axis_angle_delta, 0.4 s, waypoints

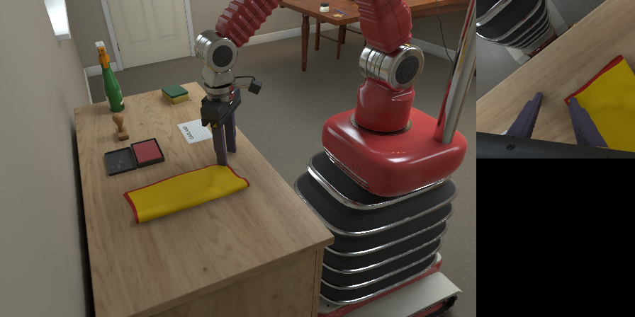R 519 2 876, -2 -3 -100, 70 71 -4, 50. Camera 769 758 1399, -29 -78 -56, -92 39 -6

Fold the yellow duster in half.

position: 0.0 -0.1 3.2; rotation: 0.87 -0.50 0.03 0.9; gripper: 5.0
